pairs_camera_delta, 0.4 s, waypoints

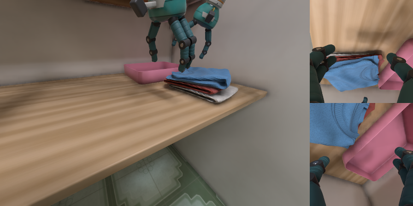R 147 -237 460, -35 66 66, -92 -38 -11, 119, tips 0 -68 145, 12 67 147, -12 67 147. L 36 -119 293, 13 74 66, -67 -42 61, 93, tips 0 56 146, 12 -55 147, -12 -55 147. Base. Head 2 28. Camera 954, 0 -88 -47

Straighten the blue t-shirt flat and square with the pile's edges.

R: position x=+28 y=-5 z=+12 rotation rx=-3.0 ry=+5.5 rz=+11.2 thumb thumb_x=+0 thumb_y=+0 thumb_z=+0 index index_x=+0 index_y=+0 index_z=-1 middle middle_x=+0 middle_y=+0 middle_z=-1 | L: position x=+37 y=-5 z=+9 rotation rx=-2.5 ry=+0.2 rz=-3.1 grip=+1 thumb thumb_x=+0 thumb_y=+0 thumb_z=+0 index index_x=+0 index_y=+0 index_z=+0 middle middle_x=+0 middle_y=+0 middle_z=+0 | base forward=+0 left=+0 turn_left=+0.0 | head pan=-0.1 tilt=+0.0
